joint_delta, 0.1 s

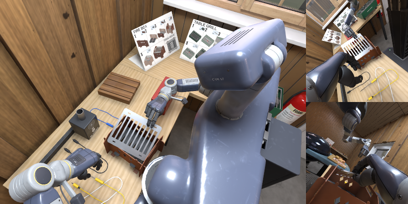R joints 99 55 -124 113 138 -60 -102, 264 -66 1045, 1 77 -64, 0 64 77, 0, tips 14 39 124, 24 50 124, 6 55 125, -10 43 56, -22 42 51. L joints 80 77 -72 110 117 -95 -61, 330 249 1129, 0 0 -100, 8 100 0, 22, tips 15 -29 124, 24 -65 126, 6 -66 125, -10 -40 66, -22 -39 59. Torso joints 679. Base. Camera 96 332 1793, 24 -55 -80, -87 -49 8

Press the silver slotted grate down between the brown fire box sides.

R500510496520508533541500t503518493i498494498m499490494r500501500l500500500 L500501501499501499500499t500500500i500500500m500500500r500500500l500499500 T499 B500500500
